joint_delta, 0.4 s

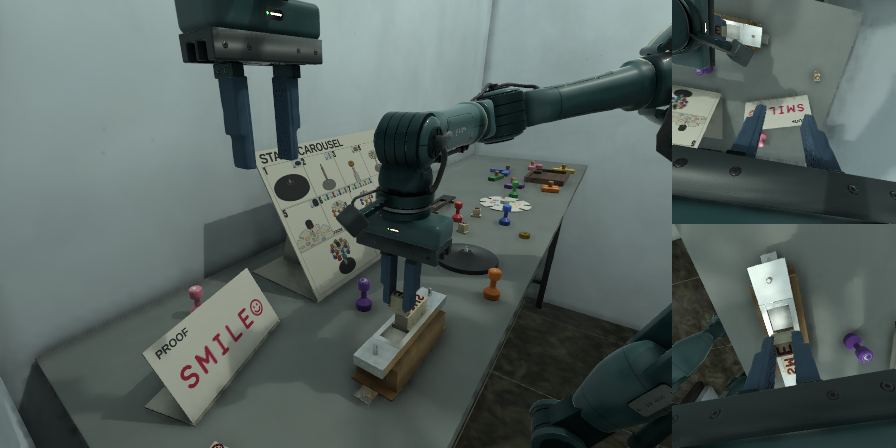R joints 77 -12 -86 63 -104 90 2, 443 137 108, 0 0 -100, 95 -30 0, 19. L joints 109 38 -96 70 -78 101 14, 551 260 321, 0 0 -100, 33 94 0, 40. Torso joints 431. Base. Camera 373 534 374, 35 -86 -37, -93 -37 -2

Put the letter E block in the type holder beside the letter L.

R498485497480498495490489
